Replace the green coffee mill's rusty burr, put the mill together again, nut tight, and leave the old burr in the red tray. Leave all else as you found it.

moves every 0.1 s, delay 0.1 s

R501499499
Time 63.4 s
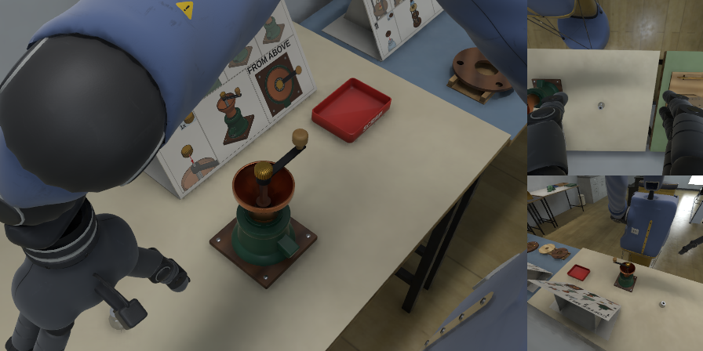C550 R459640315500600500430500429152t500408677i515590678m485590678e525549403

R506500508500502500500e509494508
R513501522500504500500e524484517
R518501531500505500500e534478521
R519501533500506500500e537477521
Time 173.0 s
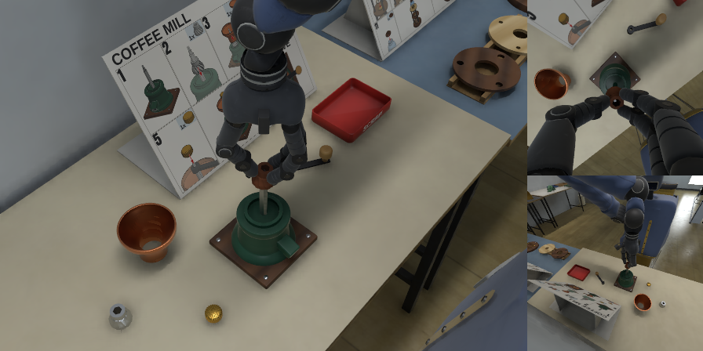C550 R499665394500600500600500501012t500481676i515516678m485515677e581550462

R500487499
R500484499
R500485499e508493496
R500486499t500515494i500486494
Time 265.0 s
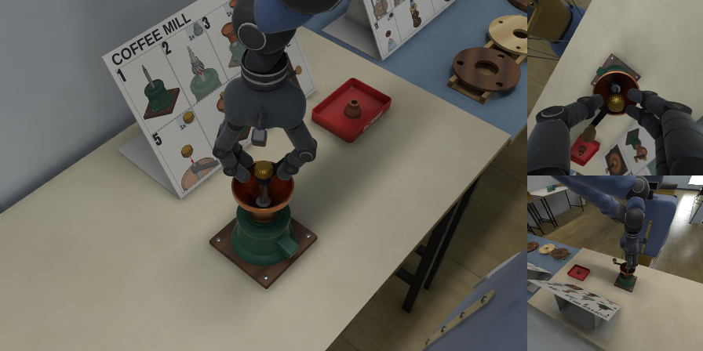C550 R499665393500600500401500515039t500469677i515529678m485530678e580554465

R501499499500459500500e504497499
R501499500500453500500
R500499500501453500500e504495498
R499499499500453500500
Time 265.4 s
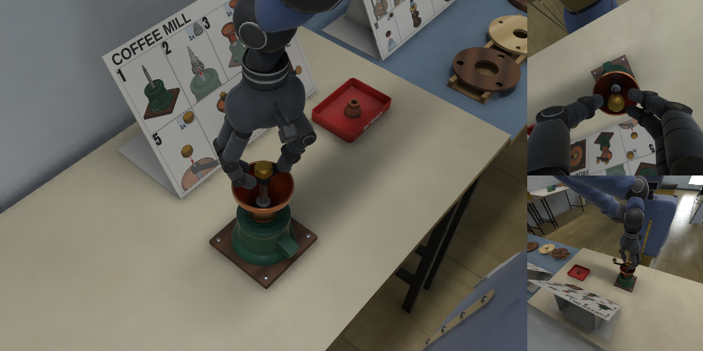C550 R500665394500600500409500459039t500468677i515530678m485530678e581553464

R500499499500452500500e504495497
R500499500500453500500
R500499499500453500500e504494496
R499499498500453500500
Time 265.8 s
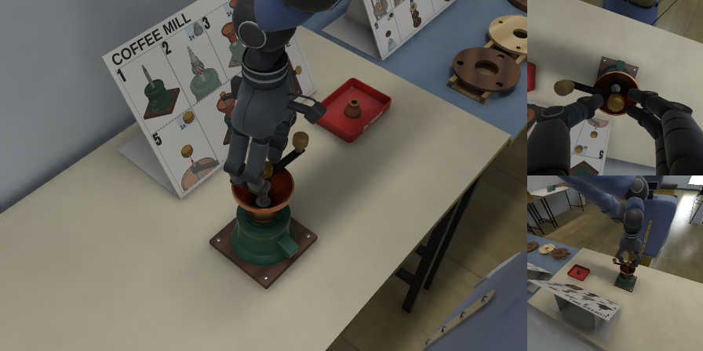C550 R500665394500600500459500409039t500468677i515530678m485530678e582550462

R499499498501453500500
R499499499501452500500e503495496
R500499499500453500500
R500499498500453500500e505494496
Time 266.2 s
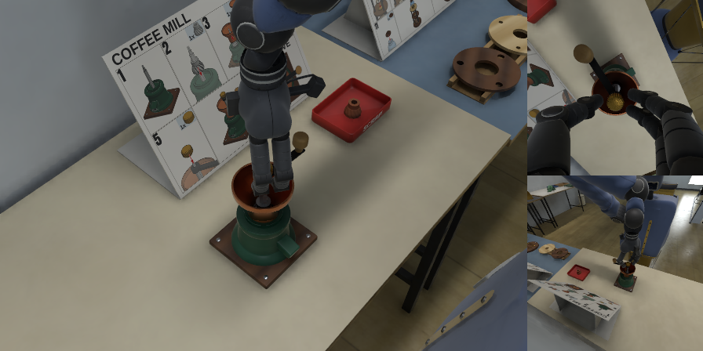C550 R499665394500600500531500405039t500468677i515530678m485530678e583547459

R499499498500453500500
R499499498500452500500e503494495
R499499498500453500500
R500499498500453501500e503495496
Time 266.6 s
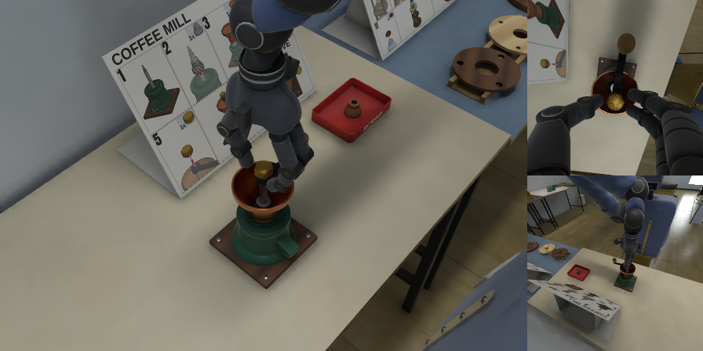C550 R499665394500600500586500449039t500468677i515530678m485530678e584544457

R500499498500452501500
R500499498500453500500e503494495
R500499498500453500500
R500499498500453500500e503494494
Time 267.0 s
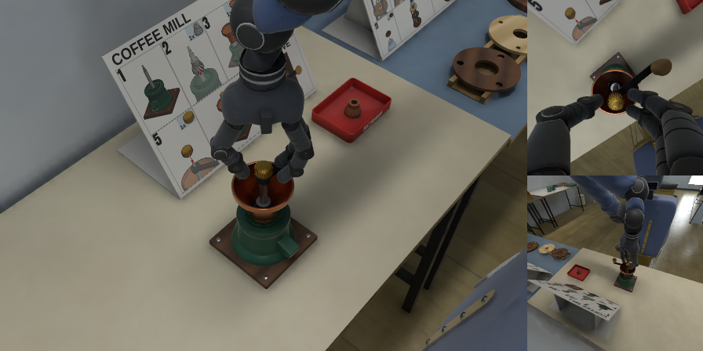C550 R499665394500600500599500511039t500468677i515530678m485530678e585541454

R500499499501453500500
R500499498500453501500
R500499498500453500500e504495495
R501499499500453500500
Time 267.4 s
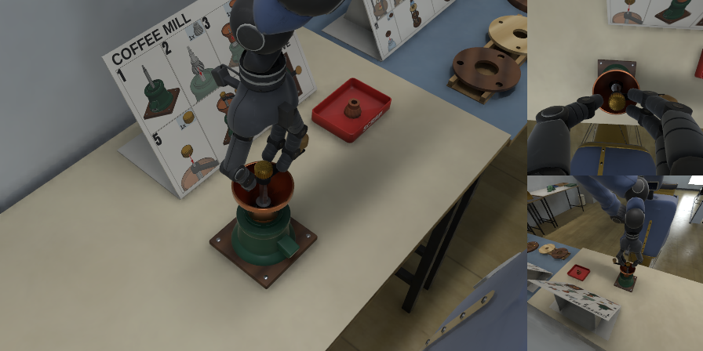C550 R499665393500600500561500580039t500468677i515530678m485530678e586539452

R501499498500453500500e504493494
R501499498500452500500
R501499498500453500500
R501499498500453500500e504494493
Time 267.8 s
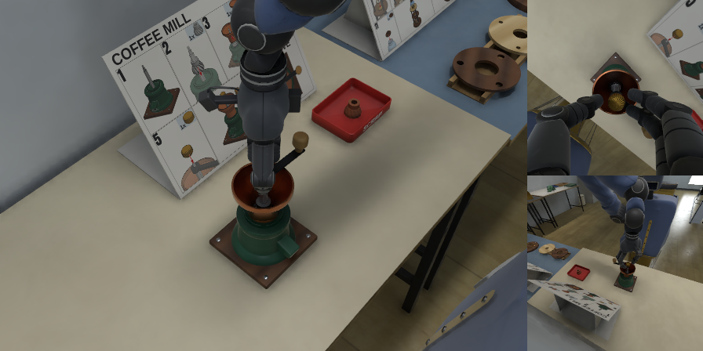C550 R499665393500600500492500600039t500468677i515530678m485530678e587535448

R501499499500453500500
R500499498500452500500
R500499499500463500500e503495495
R500499499500483500500
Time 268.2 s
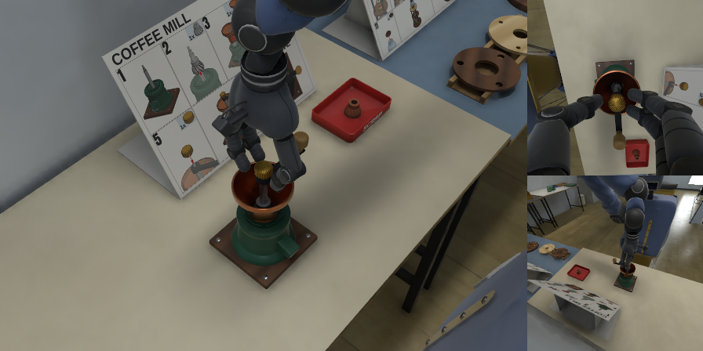C550 R499665393500600500435500576039t500468677i515530678m485530678e588533445

hold
hold
hold
Rt500505500i500496501m500495500
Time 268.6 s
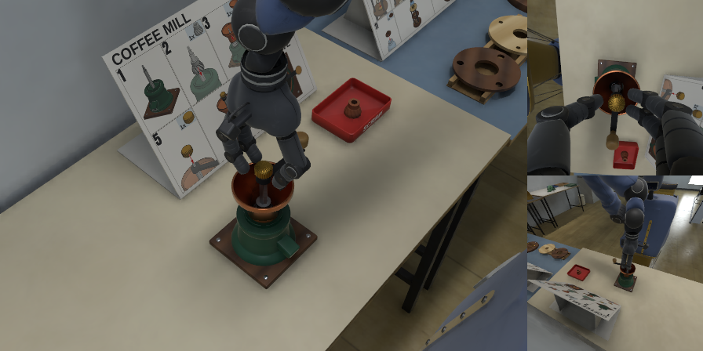C550 R499665393500600500424500565039t500468677i515530678m485530678e589532444

hold
Rt500505500i500496500m500495500
Rt500505500i500494500m500495500
Rt500505500i500494500m500495500
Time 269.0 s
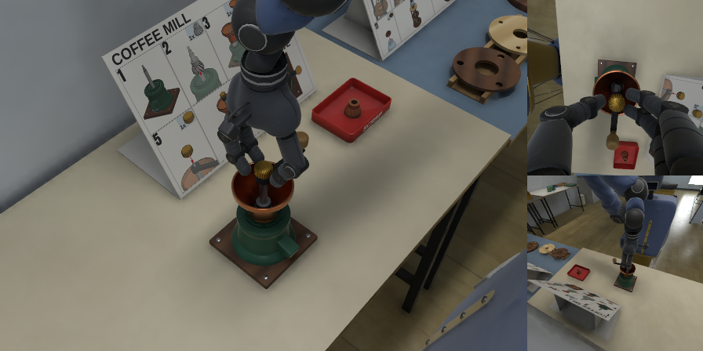C550 R499665393500600500424500565029t500474677i515526678m485525678e589532444

Rt500505500i500495500m500495500
Rt500505500i500494500m500495500
Rt500502500i500494500m500495500
Rt500500499i500495500m500500499
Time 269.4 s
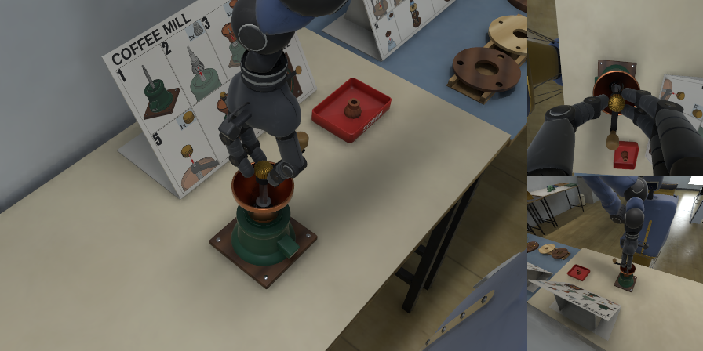C550 R499665393500600500424500565019t500479677i515519678m485521678e589532444

Rt500506498i500497498m500496498
Rt500515494i500491496m500489496
Rt500523491i500485494m500483494
Rt500517493i500488495m500486495
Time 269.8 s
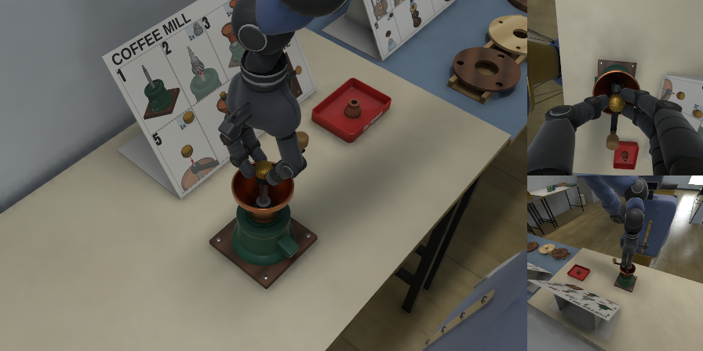C550 R499665393500600500424500565017t500480676i515518678m485520678e589532444

Rt500517493
hold
Rm500486495
Rt500518492i500488495m500485495
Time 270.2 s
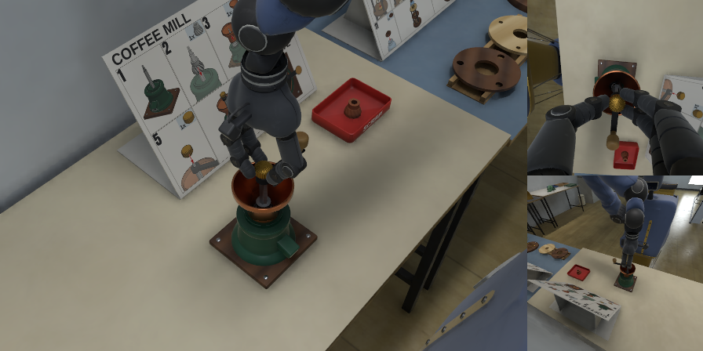C550 R499665393500600500424500565015t500481676i515517677m485520678e589532444

R500498499500509500500t500519492
R499498499500525500500i500487495
R499498499501535500500m500484494
R500498499501539500500t500522490i500485494m500482493e499505506
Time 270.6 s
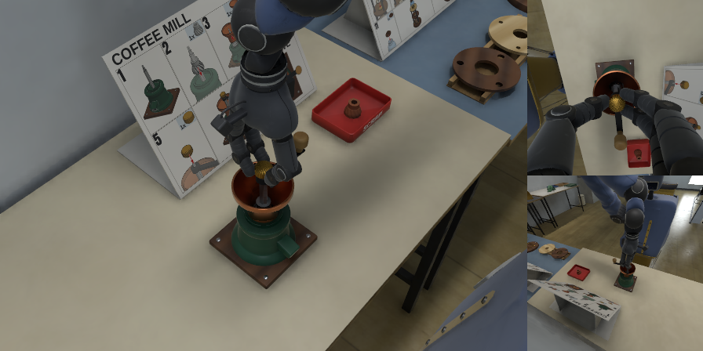C550 R499665393500600500442500582015t500481676i515517677m485520678e588533445

R500498499500540500500t500523489i500484493m500482493
R500498499500540500500e500506508
R500498499500540500500m500481493
R500498499501540500500
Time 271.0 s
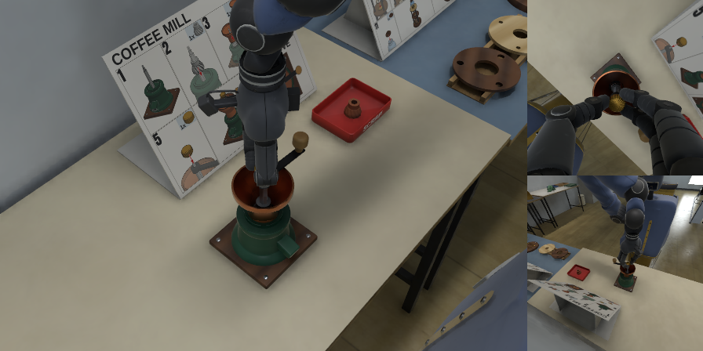C550 R499665393500600500499500600015t500481676i515517677m485519678e587535448

R500498499500539500500e499505506
R501498499500539500500
R501498499501539500500
R501498499500540500500e498506507
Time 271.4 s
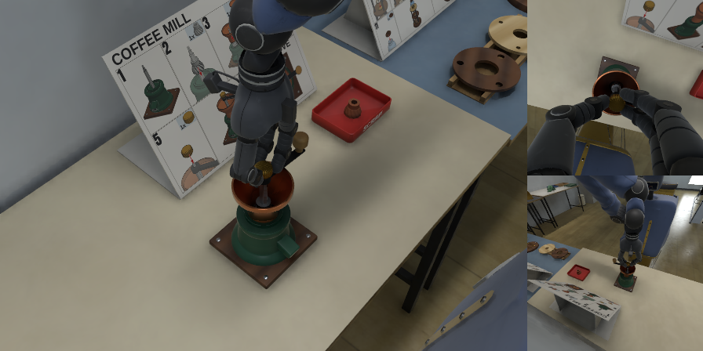C550 R498665394500600500556500583015t500481676i515516677m485519678e586538450

R501498499500540500500
R501498499500540500500
R501498498500539500500e499506506
R501498498500539500500
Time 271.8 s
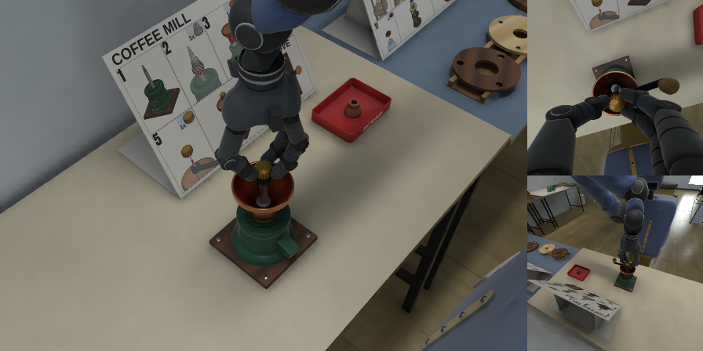C550 R498666394500600499593500537015t500481676i515516677m485519678e585541453

R501498498501540500500
R502498498500540500500e499506505
R502498497500539500500
R502498497500539500500
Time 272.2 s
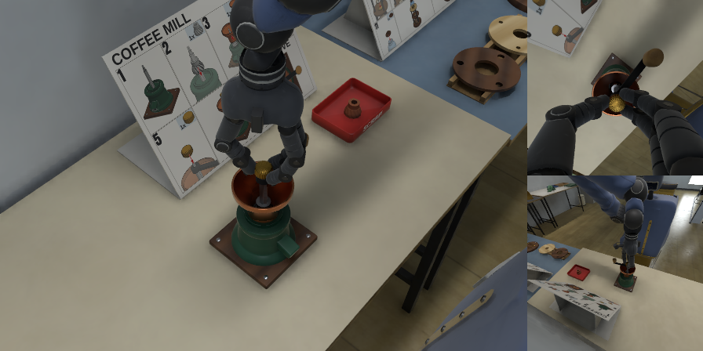C550 R499666395499600500597500477015t500481676i515516677m485519678e585543455

R502498497500539500500e498507506
R501498497500539499500
R501498497500539499500e497506505
R501498496500540500500
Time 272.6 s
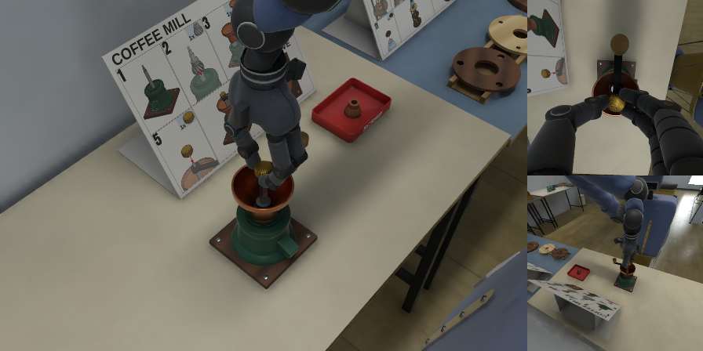C550 R499666395500600500568500427015t500480676i515516677m485519678e584545458

R501498496500539500500i500486495e499506506
R501498496500539500500e498505505
R500498496500539500500e498506505
R500498496500540500500e498507506
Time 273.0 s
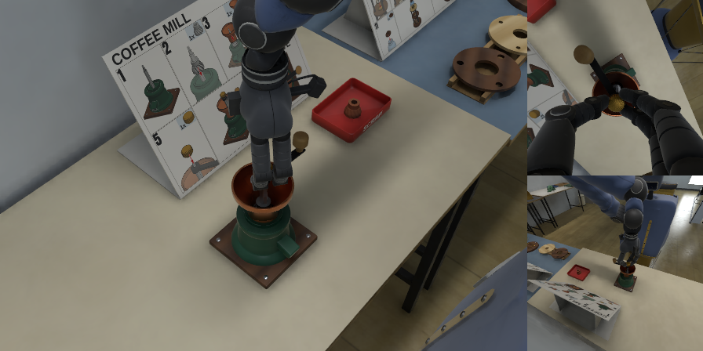C550 R500666395500600500514500401015t500480676i515515677m485518678e583547460

R501498497500539500500e499507506
R500499497500539500500
R500499496500540500500e498506505
R500498496500539500500e499505504
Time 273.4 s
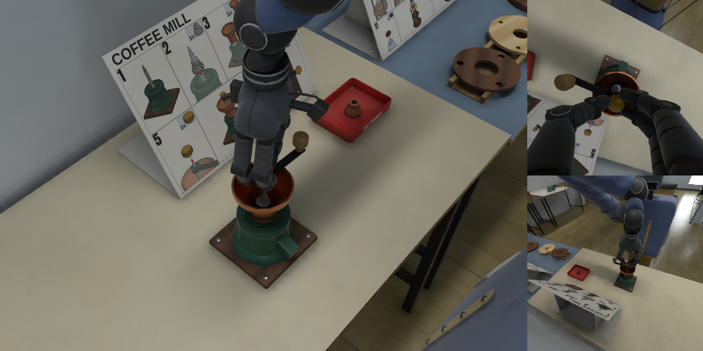C550 R500666394500600500455500411015t500480676i515516677m485519678e582550462

R499499496500539500500e498506505
R499499497500540500500e498507506
R499498497500539500500
R499498497500539500500e498507505
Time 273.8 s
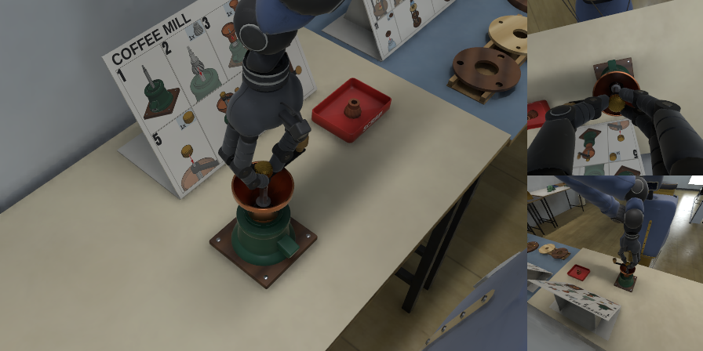C550 R500666394500600500413500451014t500480676i515516677m485519678e581552463

R499499497500540500500
R499498497500540500500e499506505
R499498498500530500500
R499499498500514500500
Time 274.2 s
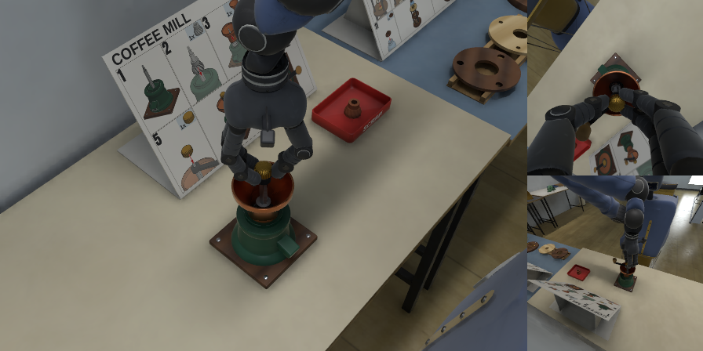C550 R500666393500600500400500508014t500480676i515516677m485519678e580554465

hold
hold
R500497498500500500500t500518493i500490496m500486495
Rt500506498i500496499m500495499
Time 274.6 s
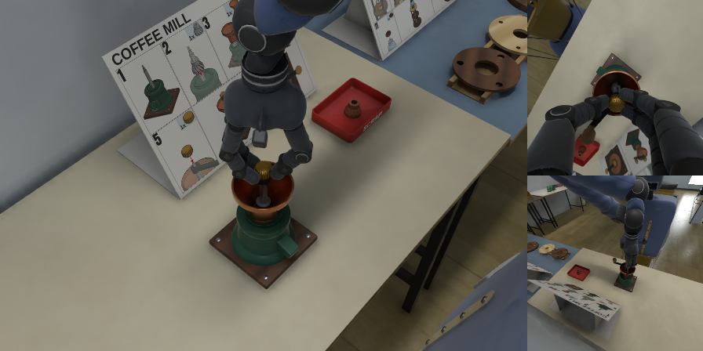C550 R500666393500600500401500515015t500480676i515516677m485519678e579555465

R500497498t500499500i500501500m500501500
Rt500498500i500502500m500502500
Rt500497499i500503499m500503499
Rt500496499i500503499m500503499
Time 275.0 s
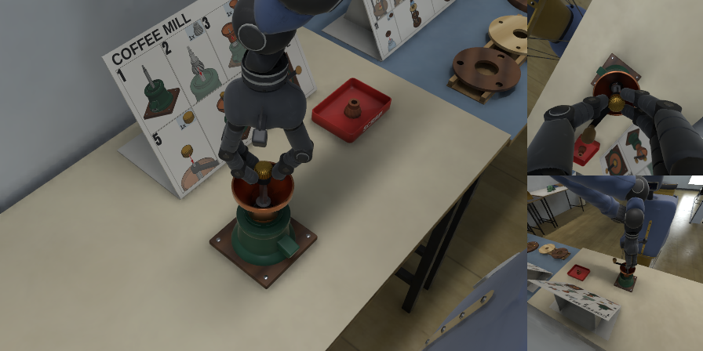C550 R500665393500600500401500515020t500478677i515518678m485521678e579555465

Rt500490500i500513500m500510500
Rt500492500m500509500
Ri500508500m500506500
Rt500499500i500503500
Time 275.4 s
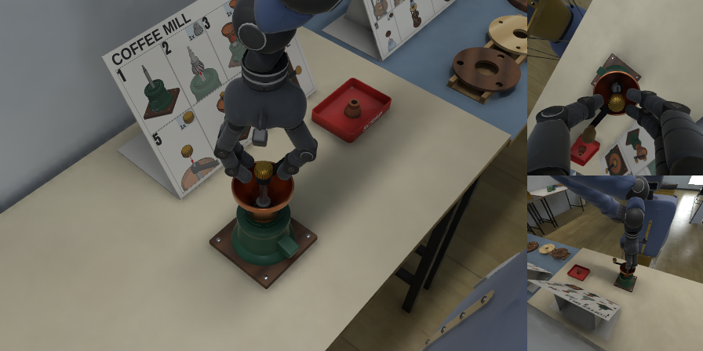C550 R500665393500600500401500515036t500470676i515528678m485529678e580555465

R500499498500497500500
R500499499500480500500e503498500
R500499500500462500500
R500499500501454500500e504495498
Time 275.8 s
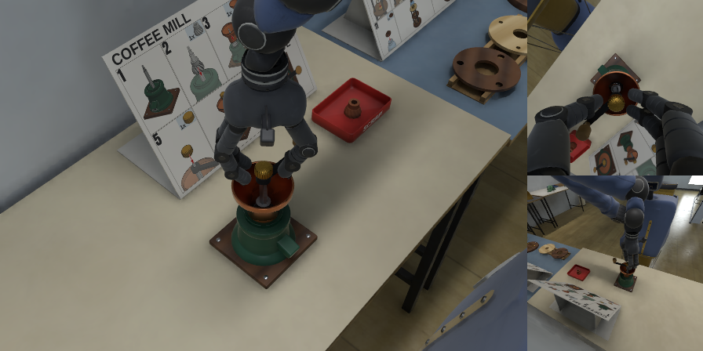C550 R500665393500600500400500494040t500468676i515530678m485531678e580554465

R500499500501452500500
R499499499500452500500e504495497
R499499499500452500500
R500499499500453500500e504495497
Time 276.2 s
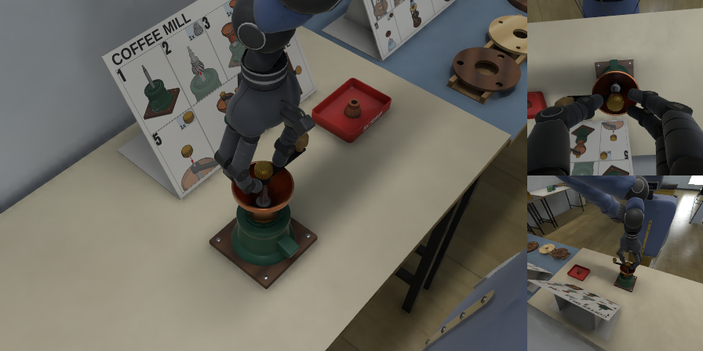C550 R499665394500600500430500429040t500468676i515530678m485531678e581552463

R500499499500453500500
R499499499500453500500e504494497
R499499499500453500500
R500499499500453500500e504495497
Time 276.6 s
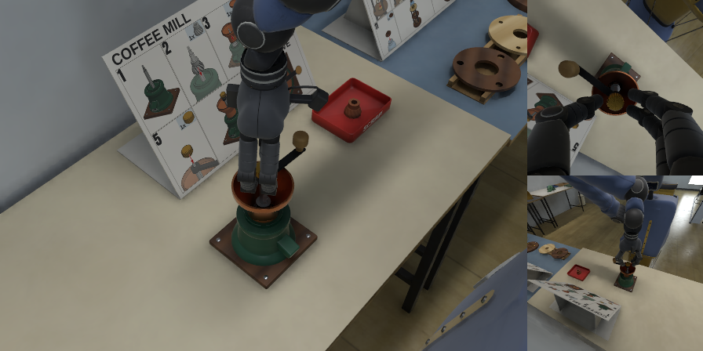C550 R499665394500600500494500400040t500468676i515530678m485531678e582549461

R500499498500452500500
R500499498501453500500e503494496
R500499498501452500500
R499499498500453500500e503495496
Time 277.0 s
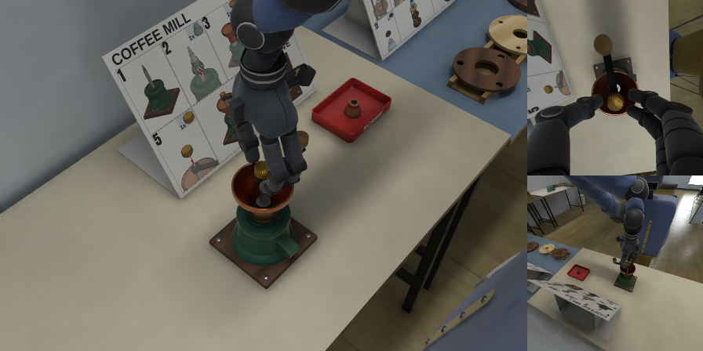C550 R499665394500600500563500422040t500468676i515530678m485531678e583546458

R499499498500454500500
R499499498500453500500e503494495
R500500498500452500500
R500499498500452500500e504495496
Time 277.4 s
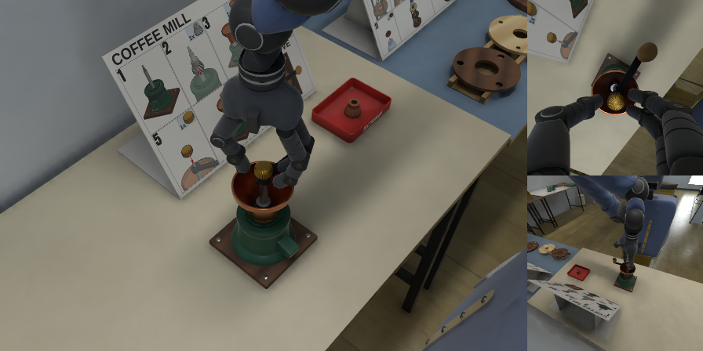C550 R499665394500600500598500483040t500468676i515530678m485531678e584543455

R500499498500453501500
R500499498500453501500e504494495
R500499499500453500500
R500498498500453500500e503494494
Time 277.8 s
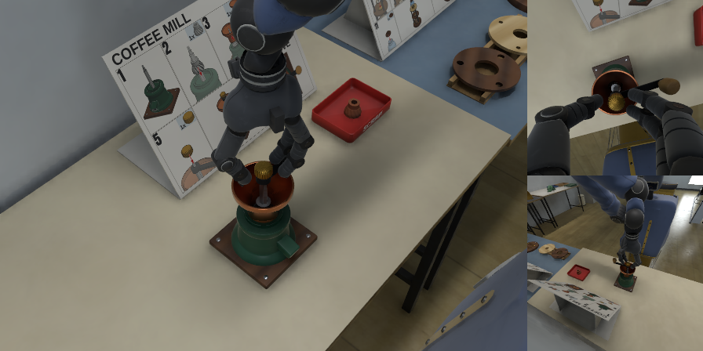C550 R499666394500600500589500545040t500468676i515530678m485531678e585540453

R500499498500453500500
R501498498500453500500e504494494
R501499498500452500500
R501499498500452500500e503494494
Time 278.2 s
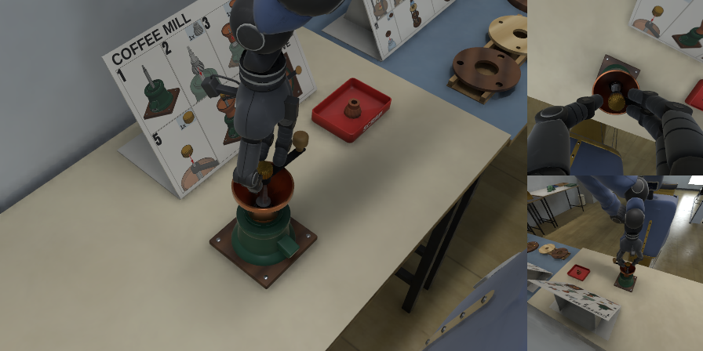C550 R499665393500600500529500596040t500468676i515530678m485531678e587537450

R501499499500452500500
R500499498500453500500e504494493
R501499499500453500500
R501499499500453500500
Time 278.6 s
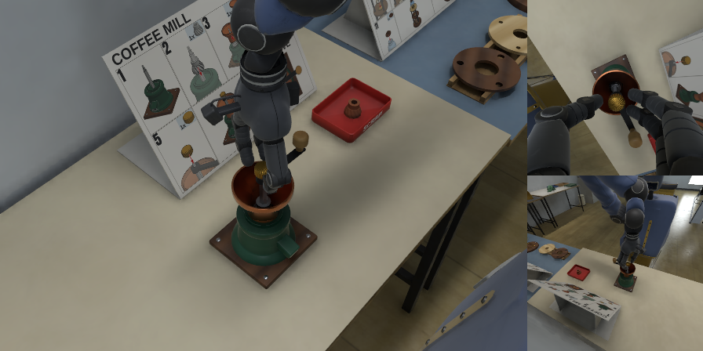C550 R499665393500600500457500590040t500468676i515530678m485531678e588534446

R501499499500464500500e502495496
R500499499500483500500
R500499498
hold
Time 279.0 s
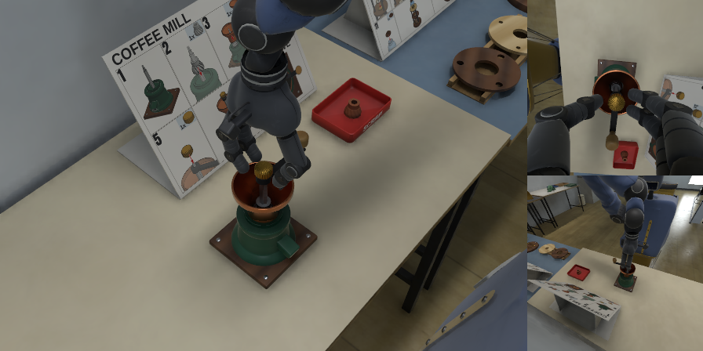C550 R499665393500600500424500565040t500468676i515530678m485531678e589532444

hold
Rt500504500i500496500m500495500
hold
Rt500504500i500496500
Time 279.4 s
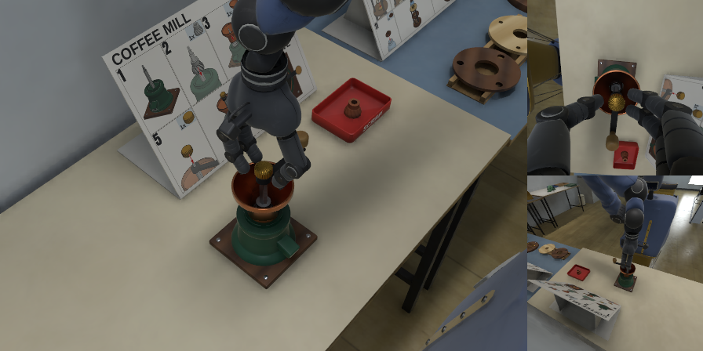C550 R499665393500600500424500565038t500469676i515530678m485530678e589532444

Rt500504500i500496500m500495500
Rt500504500i500496500
Rt500504500i500496500m500496500
Rt500504500i500496500m500496500
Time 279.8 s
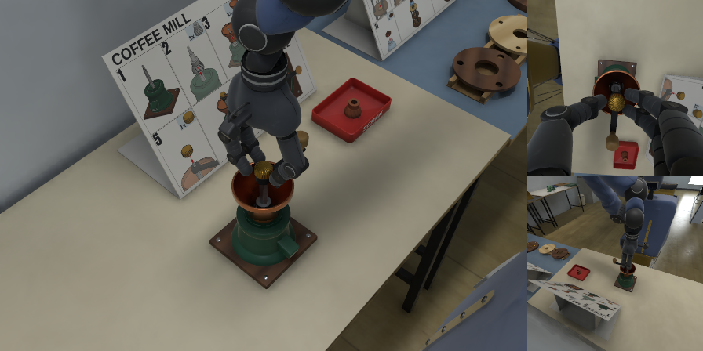C550 R499665393500600500424500565026t500475676i515524678m485523678e589532444

Rt500504500i500496500m500496500
Rt500504500i500496500m500496500
Rt500499500i500496500m500501500
Rt500498500i500496500m500501500
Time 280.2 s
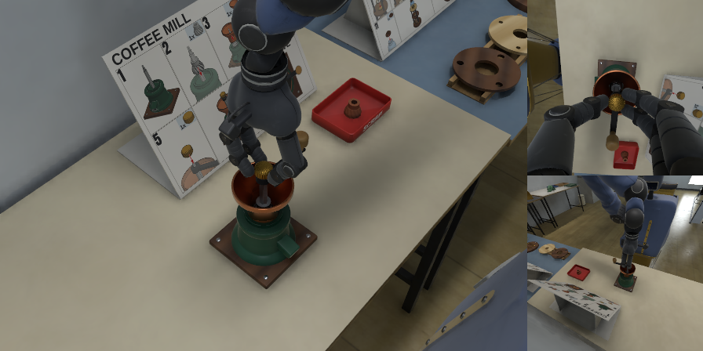C550 R499665393500600500424500565019t500478676i515520678m485521678e589532444

Rt500508497i500495498m500493497
Rt500516494i500490496m500487496
hold
Rt500516494i500489496m500487496
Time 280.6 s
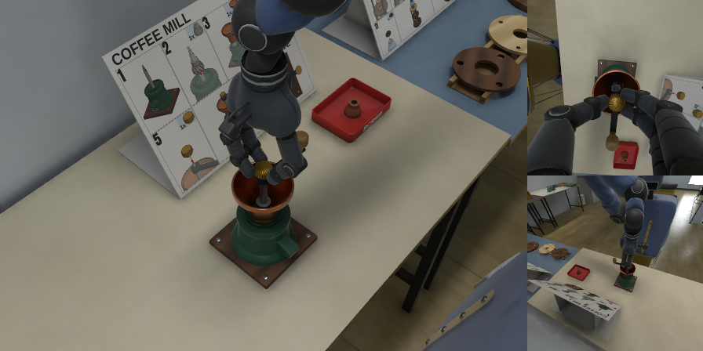C550 R499665393500600500424500565016t500480676i515518677m485519677e589532444

hold
hold
R499499498500516500500
R499498498500533500500
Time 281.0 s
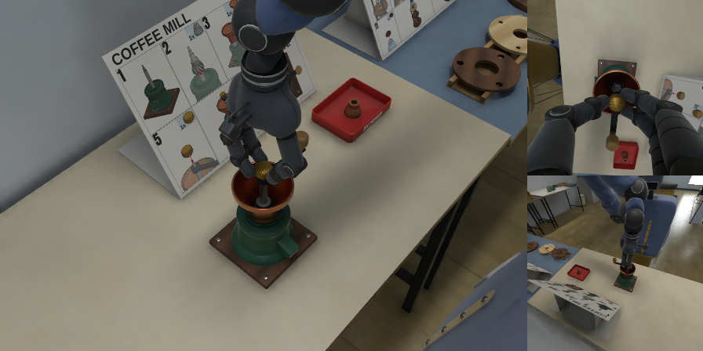C550 R499665393500600500426500567016t500480676i515518677m485519678e589532444

R499498498500539500500t500516494i500488496m500486495e498506506
R499499498501539500500t500519492i500487495m500484494
R499499498501538500500t500521491i500485494m500483493
R499499498500538500500t500522490i500484494m500482493e498507508
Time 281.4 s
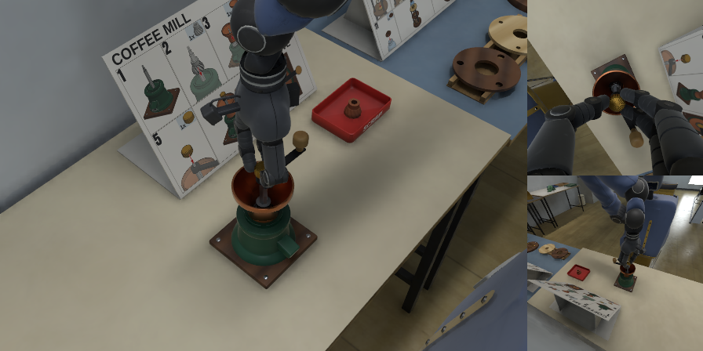C550 R499665393500600500475500597015t500481676i515517677m485519678e587534446

R500499499500539500500
R500498499500539500500
R500499499500539500500e499506508
R500499499500538500500
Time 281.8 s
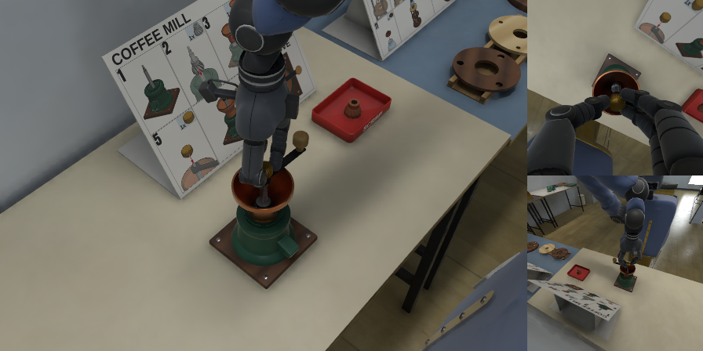C550 R499665393500600500527500596015t500481676i515517677m485519678e586537449

R500499499500538500500
R500499499500539500500e499506507
R501499499501539500500
R501499499501539500500
